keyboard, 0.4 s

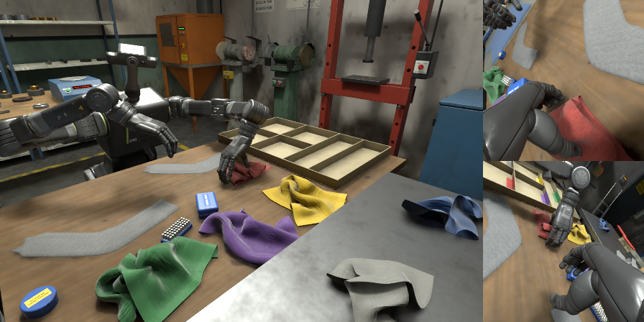R -252 338 801, 14 99 1, 98 -14 10, 45, tips 15 16 124, 21 77 126, 4 77 126, -13 78 122, -28 80 109. L -26 452 875, 14 99 -4, 87 -11 49, 84, tips 15 3 125, 21 -96 126, 4 -96 126, -13 -97 121, -27 -96 107. Base. Camera 1272, -1 42 91, 100 2 0

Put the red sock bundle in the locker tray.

L> d2 f1 w2 i1 q1 x10 thumb 0 -6 0 index 0 6 0 middle 0 7 0 ring 0 8 0 little 0 7 3
